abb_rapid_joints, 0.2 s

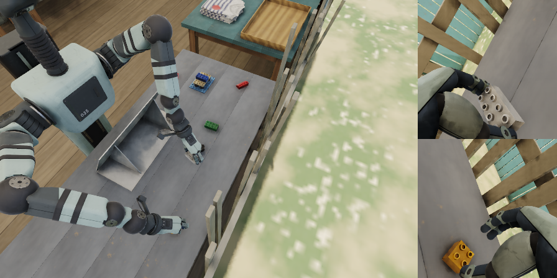R joints 111 29 41 80 18 -11 -64, 623 -161 62, 0 0 -100, 80 60 0, 49, tips 13 9 104, 20 70 105, 5 70 105, -8 34 55. L joints 132 9 24 115 17 18 -11, 516 106 72, 0 0 -100, -97 23 0, 58, tips 13 -6 105, 19 -78 107, 5 -76 105, -8 -34 48. Torso joints 631. Base. Camera 810 -232 945, -28 44 -86, 84 54 1
T_ROB_R: MoveAbsJ [110.7,28.6,41.2,79.6,17.9,-11.4,-64.4], vmax, fine, tool0;
T_ROB_R: g_MoveTo 49.1;
T_ROB_R: Set_thumb [12.9,8.6,104.3];
T_ROB_R: Set_index [20.0,70.2,105.3];
T_ROB_R: Set_middle [5.3,70.4,104.9];
T_ROB_R: Set_ring [-8.1,33.7,55.4];
T_ROB_L: MoveAbsJ [131.7,8.7,23.7,114.8,17.3,17.6,-11.3], vmax, fine, tool0;
T_ROB_L: g_MoveTo 58.3;
T_ROB_L: Set_thumb [13.2,-5.9,105.0];
T_ROB_L: Set_index [19.1,-77.7,107.4];
T_ROB_L: Set_middle [4.7,-75.9,105.3];
T_ROB_L: Set_ring [-8.2,-33.8,48.5];
Set_torso [631.0];
Set_base [0.0,0.0,0.0];

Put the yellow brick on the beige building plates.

T_ROB_R: g_MoveTo 49.5;
T_ROB_R: Set_thumb [13.1,7.5,104.8];
T_ROB_R: Set_index [19.9,70.3,105.3];
T_ROB_R: Set_middle [4.8,69.6,105.6];
T_ROB_R: Set_ring [-8.1,33.7,55.5];
T_ROB_L: MoveAbsJ [135.5,17.6,16.4,120.9,13.2,19.8,-18.9], vmax, fine, tool0;
T_ROB_L: g_MoveTo 43.5;
T_ROB_L: Set_thumb [13.5,-35.9,100.1];
T_ROB_L: Set_index [18.6,-69.3,108.5];
T_ROB_L: Set_middle [4.7,-55.4,101.3];
T_ROB_L: Set_ring [-8.2,-34.6,47.9];
